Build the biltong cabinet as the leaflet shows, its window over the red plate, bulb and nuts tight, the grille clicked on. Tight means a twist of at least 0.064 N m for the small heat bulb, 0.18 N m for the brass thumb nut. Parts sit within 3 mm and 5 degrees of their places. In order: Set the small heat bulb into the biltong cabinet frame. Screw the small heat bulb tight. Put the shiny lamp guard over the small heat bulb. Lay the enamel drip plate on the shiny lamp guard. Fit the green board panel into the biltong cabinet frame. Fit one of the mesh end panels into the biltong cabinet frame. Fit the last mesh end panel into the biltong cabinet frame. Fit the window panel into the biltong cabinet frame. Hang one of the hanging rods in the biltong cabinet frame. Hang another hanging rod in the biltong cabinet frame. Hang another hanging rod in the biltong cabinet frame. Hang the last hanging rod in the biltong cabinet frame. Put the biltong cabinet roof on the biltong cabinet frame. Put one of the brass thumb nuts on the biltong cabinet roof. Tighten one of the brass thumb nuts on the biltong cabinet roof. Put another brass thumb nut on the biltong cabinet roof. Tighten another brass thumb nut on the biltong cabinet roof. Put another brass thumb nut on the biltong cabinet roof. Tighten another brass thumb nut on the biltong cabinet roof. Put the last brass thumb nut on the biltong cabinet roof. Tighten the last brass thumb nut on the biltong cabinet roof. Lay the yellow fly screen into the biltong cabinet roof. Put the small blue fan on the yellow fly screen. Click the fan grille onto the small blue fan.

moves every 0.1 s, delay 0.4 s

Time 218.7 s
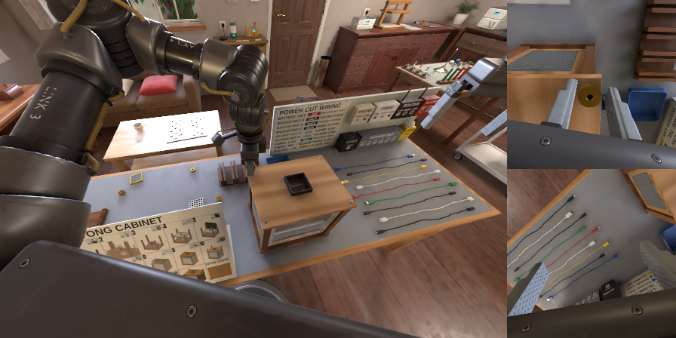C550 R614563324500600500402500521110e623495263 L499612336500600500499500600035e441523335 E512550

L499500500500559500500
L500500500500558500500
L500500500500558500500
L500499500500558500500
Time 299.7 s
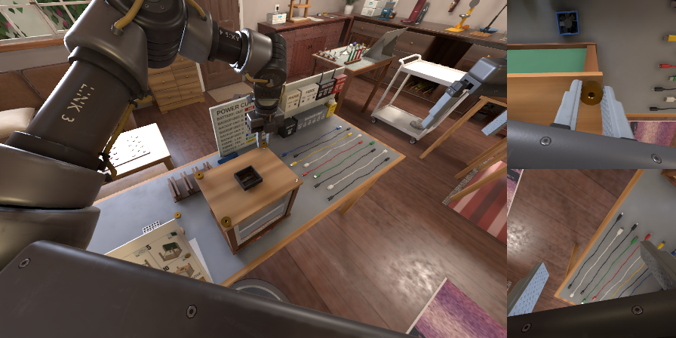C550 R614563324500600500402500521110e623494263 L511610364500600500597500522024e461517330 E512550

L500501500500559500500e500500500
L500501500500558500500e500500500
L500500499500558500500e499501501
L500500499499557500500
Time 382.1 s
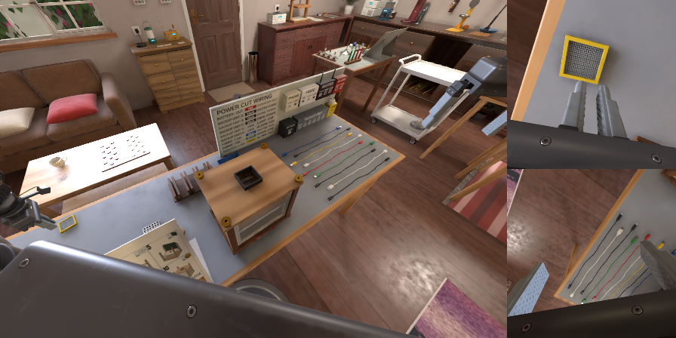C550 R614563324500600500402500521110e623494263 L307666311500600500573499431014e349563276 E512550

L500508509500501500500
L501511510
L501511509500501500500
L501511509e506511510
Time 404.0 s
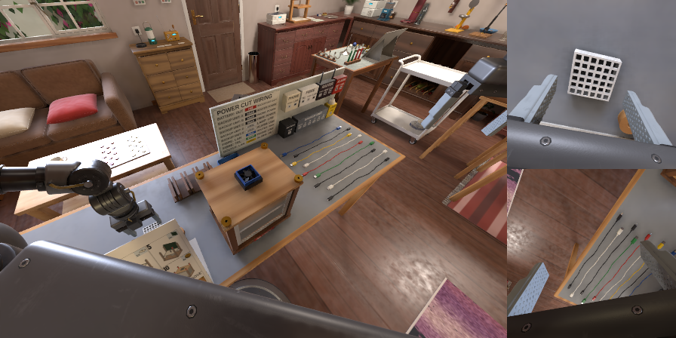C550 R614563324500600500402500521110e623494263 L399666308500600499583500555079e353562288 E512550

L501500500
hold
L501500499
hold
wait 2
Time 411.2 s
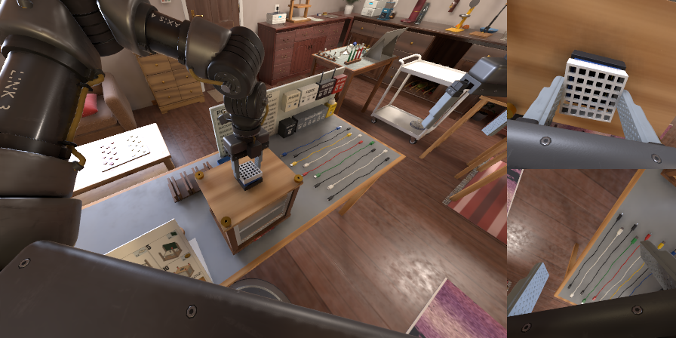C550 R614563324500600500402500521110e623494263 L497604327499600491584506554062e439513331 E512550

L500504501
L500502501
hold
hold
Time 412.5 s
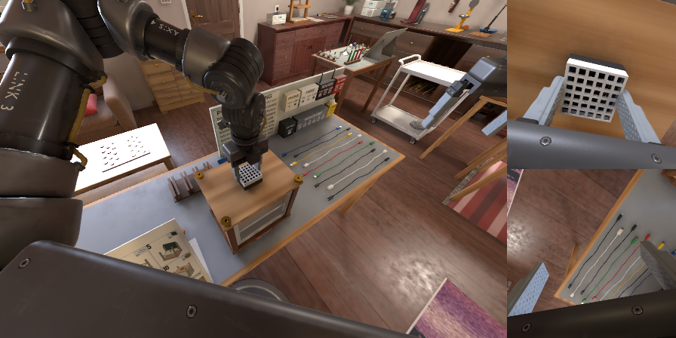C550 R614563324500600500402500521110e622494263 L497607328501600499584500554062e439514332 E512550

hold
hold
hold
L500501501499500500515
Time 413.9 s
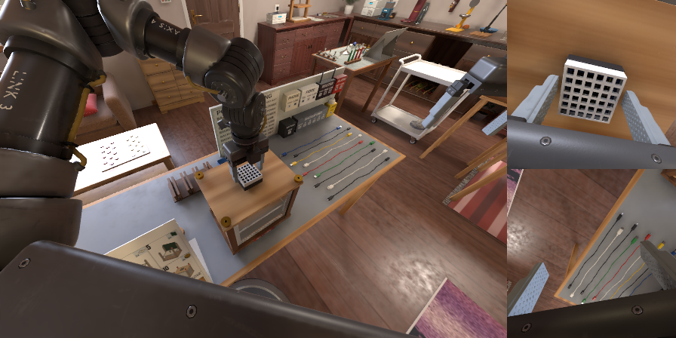C550 R614563324500600500402500521110e622494263 L497607328501600498584500554076e439513331 E512550

L500485501
L498480503
L494478505
L486473512
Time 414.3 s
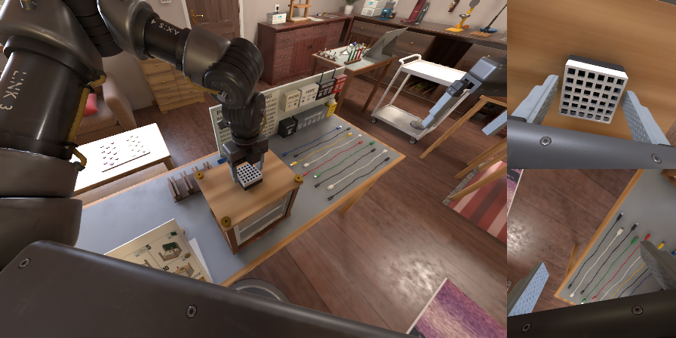C550 R614563324500600500402500521110e623494263 L497607328501600498584500554076e439513331 E512550

L479468519
L477467522
L478470520e481483486
L484476517
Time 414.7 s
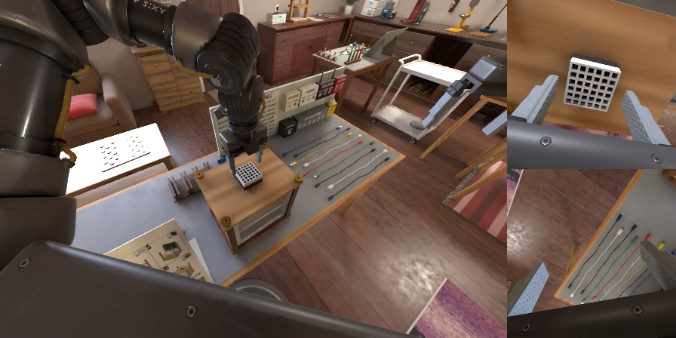C550 R614563324500600500402500521110e622494263 L495598330501600498584500554076e437508329 E512550

L490484512
L495492507
hold
hold
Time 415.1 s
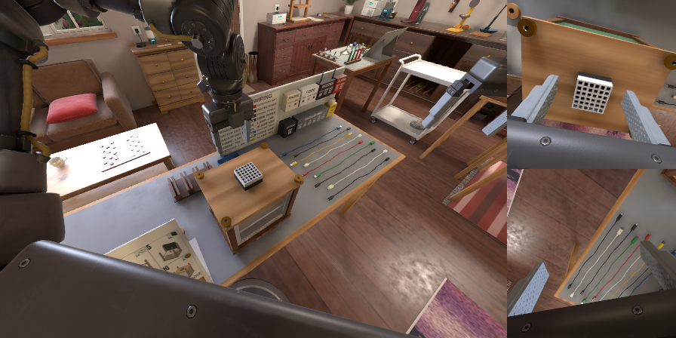C550 R614563324500600500402500521110e623494263 L486585338501600498584500554076e428502323 E512550

hold
hold
hold
L501500499
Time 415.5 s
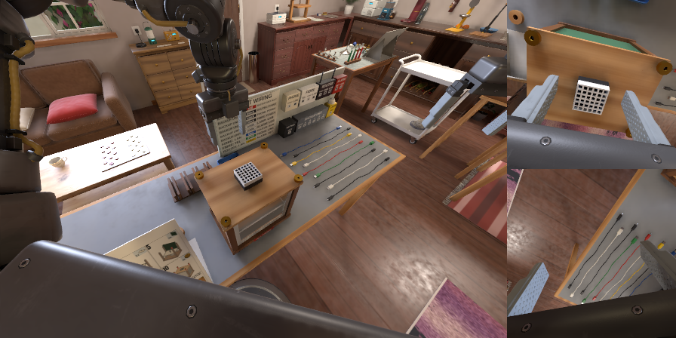C550 R614563324500600500402500521110e622494263 L484582341501600498584500554076e425499321 E512550

hold
hold
hold
hold
hold
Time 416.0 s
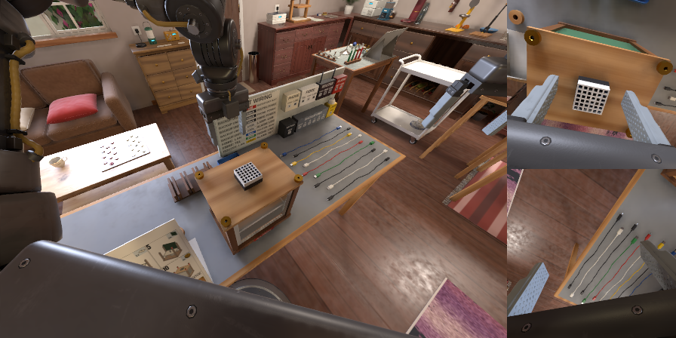C550 R614563324500600500402500521110e622494263 L484582341501600498584500554076e426499321 E512550

hold
hold
hold
hold
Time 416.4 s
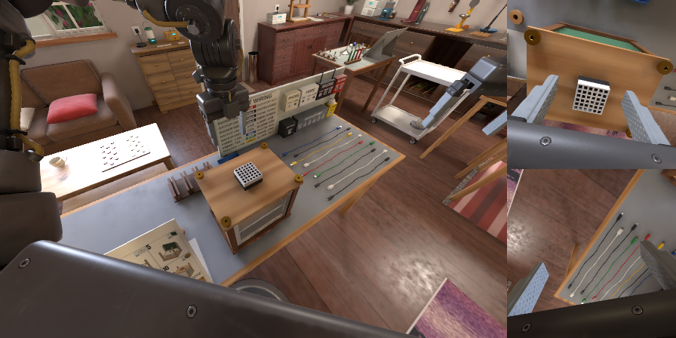C550 R614563324500600500402500521110e623494263 L484582341501600498584500554076e426499321 E512550

hold
hold
hold
hold
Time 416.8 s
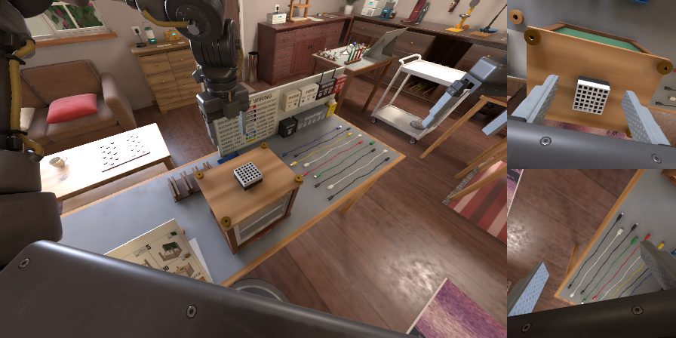C550 R614563324500600500402500521110e622494263 L484582341501600498584500554076e426499321 E512550

done
